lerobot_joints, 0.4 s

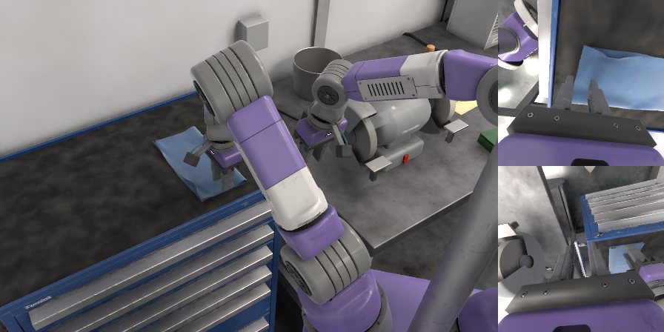R joints -49 45 10 90 -26 53 27, 336 235 1096, 15 15 -98, -71 71 0, 30. L joints 44 13 7 117 -30 38 -58, 321 435 993, 4 4 -100, 68 74 5, 30. Torso joints 280. Camera -445 188 1808, 70 17 -69, 23 -97 0
{"right_j1.pos": -49.5, "right_j2.pos": 45.4, "right_j3.pos": 9.8, "right_j4.pos": 89.9, "right_j5.pos": -26.0, "right_j6.pos": 52.9, "right_j7.pos": 27.3, "right_grip.pos": 32, "left_j1.pos": 44.1, "left_j2.pos": 13.0, "left_j3.pos": 7.3, "left_j4.pos": 117.3, "left_j5.pos": -29.7, "left_j6.pos": 38.1, "left_j7.pos": -58.5, "left_grip.pos": 31, "t1.pos": 279.7}

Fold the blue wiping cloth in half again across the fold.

{"right_j1.pos": -49.5, "right_j2.pos": 45.4, "right_j3.pos": 9.8, "right_j4.pos": 89.9, "right_j5.pos": -26.0, "right_j6.pos": 52.9, "right_j7.pos": 27.3, "right_grip.pos": 32, "left_j1.pos": 43.8, "left_j2.pos": 14.5, "left_j3.pos": 6.4, "left_j4.pos": 117.7, "left_j5.pos": -31.0, "left_j6.pos": 36.2, "left_j7.pos": -56.4, "left_grip.pos": 31, "t1.pos": 279.7}
